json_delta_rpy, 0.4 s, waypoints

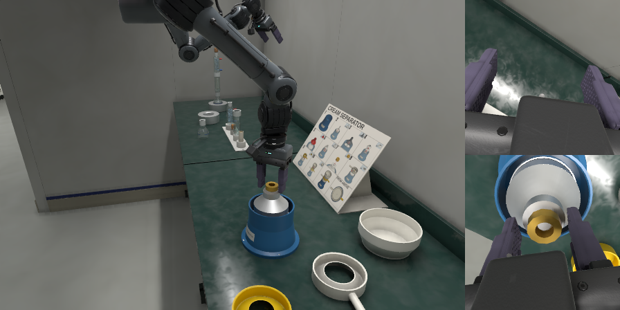R 289 -529 189, 0 0 -100, 72 -69 0, 52. L 574 334 501, 61 25 -75, 40 -92 2, 94. Base. Camera 18 -1290 642, 19 89 -41, 98 -21 -2

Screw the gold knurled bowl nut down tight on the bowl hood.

{"right": {"position": {"x": 1.2, "y": -0.4, "z": 0.2}, "rotation": {"roll": -0.3, "pitch": 0.3, "yaw": 28.4}}, "base": {"forward": 0.0, "left": -0.1, "turn_left": 0.0}}
